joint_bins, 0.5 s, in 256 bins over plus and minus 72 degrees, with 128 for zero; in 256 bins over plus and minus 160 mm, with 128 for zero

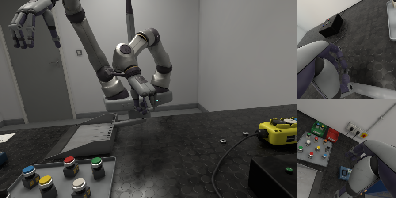R joints -3 10 83 -44 59 43, 514 -430 1154, 0 0 -100, 85 -53 0, 106, tips 16 -12 136, 28 115 137, 5 116 138, -18 116 134. L joints -43 66 69 -61 58 99, 608 -141 880, 0 1 -100, -93 -37 -1, 0, tips 17 -36 113, 24 -65 114, 5 -35 92, -11 -29 82. Camera 1174 -301 1112, -91 30 -28, 33 94 -7

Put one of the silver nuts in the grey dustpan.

128 128 128 128 128 128 255 128 128 128 128 128 128 128 128 128 128 128 128 113 139 110 140 115 91 1 128 128 128 128 128 128 128 128 128 128 128 128
